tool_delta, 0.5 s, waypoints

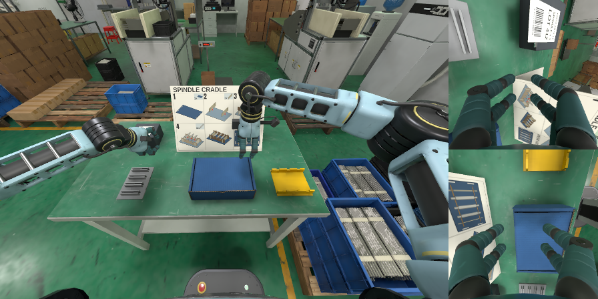R 77 391 376, 0 100 4, 2 4 -100, 60, tips 18 -38 131, 19 38 131, -19 38 131, -19 -38 131. L -287 417 427, 6 75 65, -4 -65 76, 24, tips 18 20 131, 19 -20 131, -19 -20 131, -19 20 131. Base. Head 0 47. Camera 553, 0 73 68, 100 0 0

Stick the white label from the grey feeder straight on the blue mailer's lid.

R500500500500500500501t500500500i500500500m500501500r500500500 L610491536472508504499t500500500i500501500m500500500r500499500 B500500500
